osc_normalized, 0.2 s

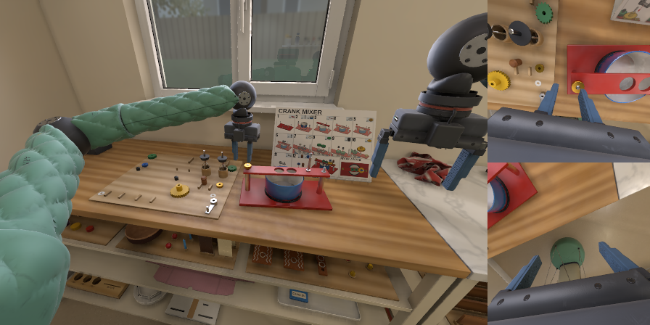R 556 -147 261, 0 0 -100, 0 -100 0, 110. L 711 265 152, 0 0 -100, 7 -100 0, 39. Base. Camera 146 35 461, 82 33 -48, 37 -93 0

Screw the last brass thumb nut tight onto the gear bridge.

[0.000, 0.000, 0.000, 0.000, 0.000, 0.000, -1.00, -0.008, 0.052, 0.003, 0.000, 0.000, 0.161, 0.29, 0.000, 0.000, 0.000]
